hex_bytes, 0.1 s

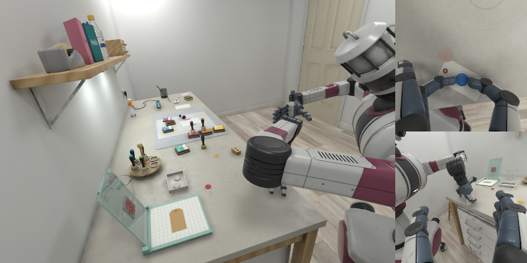R 411 380 839, -49 7 -87, -87 7 50, 126, tips 0 -75 145, 23 74 147, 0 74 147, -23 74 147. L 233 539 610, -31 95 -8, 1 8 100, 19, tips 0 21 128, 23 -95 136, 0 -16 131, -23 -96 135. Camera 541, -5 43 90, 99 11 0

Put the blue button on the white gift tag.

800800800800800800000800800800800800800800800800800800800800800800800800800DE980080080080080D80D8007F380D80080D817
